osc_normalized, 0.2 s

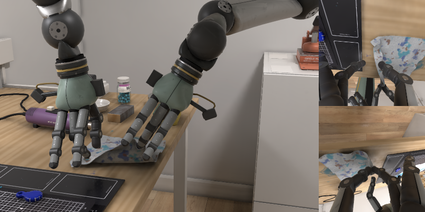R 276 301 60, 16 52 -84, -78 59 21, 0, tips 0 -9 145, 23 84 143, 0 6 148, -23 89 140. L 317 401 53, -12 -12 -99, 71 -71 0, 30, tips 0 25 145, 23 -102 129, 0 -23 147, -23 -102 129. Camera -371 639 366, 82 -48 -31, -50 -86 -1

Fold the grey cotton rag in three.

[0.000, 0.000, 0.000, 0.000, 0.000, 0.000, 1.00, 0.000, 0.000, 0.000, 0.000, 0.000, 0.000, 0.000, 0.000, 0.000, 0.000, 0.000, 0.000, 0.012, -0.038, -0.010, 0.000, 0.000, 0.000, 0.52, 0.000, 0.000, 0.000, 0.000, 0.000, 0.000, 0.000, 0.000, 0.000, 0.000, 0.000, 0.000]
